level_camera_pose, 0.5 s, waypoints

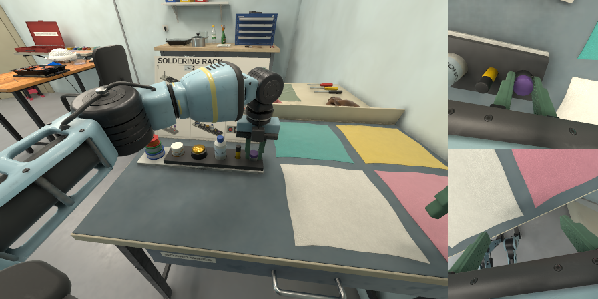R 404 244 134, 0 100 0, 94 0 -34, 110. L 91 328 398, 0 100 0, 99 0 -12, 27. Base. Head 20 38. Camera 1168, 0 61 79, 100 0 0
R601561283500600500594500466110 L523582349500600500599500488027 B500500500 E500500

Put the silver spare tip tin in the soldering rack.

L523582349500600500599500487042 E500501
